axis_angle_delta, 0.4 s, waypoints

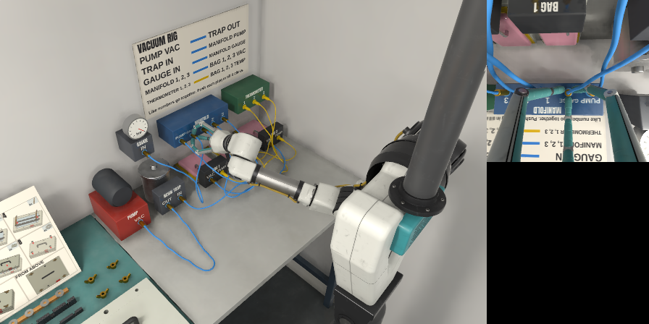R 800 -238 193, 92 -9 -38, 27 84 46, 16, tips 0 -14 197, 12 8 198, -12 8 198. Base. Camera -149 555 1101, 51 -57 -64, -74 -67 0

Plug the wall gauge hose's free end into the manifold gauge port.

position: -0.4 0.0 1.8; rotation: 0.10 1.00 0.00 1.5; gripper: 1.5; thumb: 0.0 0.0 0.0; index: 0.0 0.0 0.0; middle: 0.0 0.0 0.0
base: 0.0 0.0 0.0
